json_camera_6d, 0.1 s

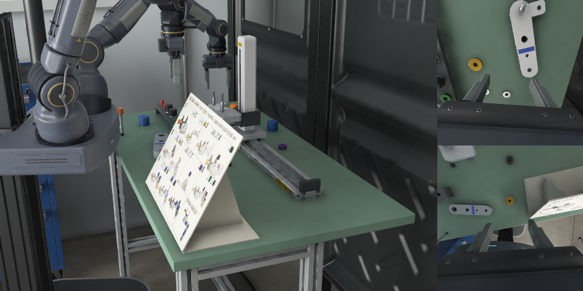R -129 -207 1633, 2 94 34, 20 33 -92, 64. L -3 -240 2167, 1 94 34, 97 -9 23, 72. Base. Camera 664, -2 -94 -34
{"right": {"position": [-0.129, -0.207, 1.633], "rotation": [0.979, -0.086, 0.186, 0.204, 0.329, -0.922], "gripper": 0.064}, "left": {"position": [-0.003, -0.240, 2.167], "rotation": [-0.244, -0.327, 0.913, 0.970, -0.094, 0.226], "gripper": 0.072}, "base": [0.000, 0.000, 0.000]}

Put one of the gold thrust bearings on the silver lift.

{"right": {"position": [-0.134, -0.160, 1.665], "rotation": [0.970, -0.097, 0.222, 0.242, 0.333, -0.911], "gripper": 0.064}, "left": {"position": [0.011, -0.217, 2.211], "rotation": [-0.401, -0.309, 0.862, 0.916, -0.155, 0.371], "gripper": 0.072}, "base": [0.000, 0.000, 0.000]}
